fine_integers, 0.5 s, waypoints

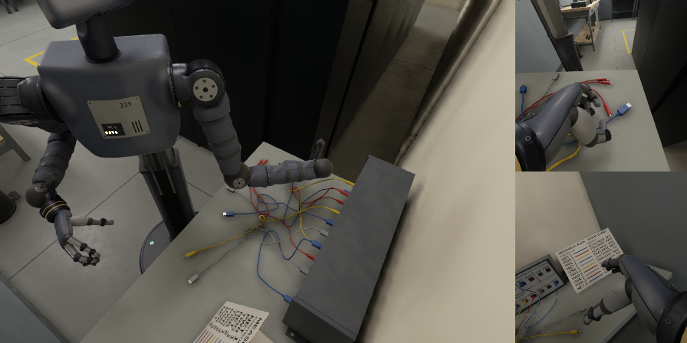R 315 -116 242, 22 86 -46, 97 -14 20, 96, tips 15 -12 123, 21 106 124, 4 106 125, -13 107 122, -28 104 102. L 24 551 50, -46 19 -87, 40 92 -1, 15, tips 17 -26 107, 17 -69 108, 6 -43 74, -10 -40 66, -21 -39 59. Base. Camera 749 209 979, -62 16 -77, 22 98 3
31474,-11553,24183,-16459,-16078,-11935,9600,1497,-1209,12305,2110,10572,12421,396,10639,12530,-1254,10678,12160,-2816,10442,10219,2439,55059,5002,-5399,-25700,-1348,1514,1706,-2581,10671,1712,-6857,10771,646,-4331,7417,-985,-3988,6553,-2149,-3912,5947,0,0,0

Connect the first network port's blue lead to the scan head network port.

31479,-11572,24176,-16456,-16076,-11933,9600,1492,-1200,12307,2112,10562,12425,393,10631,12533,-1256,10666,12164,-2816,10434,10224,-2580,56017,1697,-1666,-27408,-336,1521,1672,-2589,10662,1694,-6824,10841,647,-4332,7427,-986,-3988,6531,-2130,-3912,5950,-3,0,1
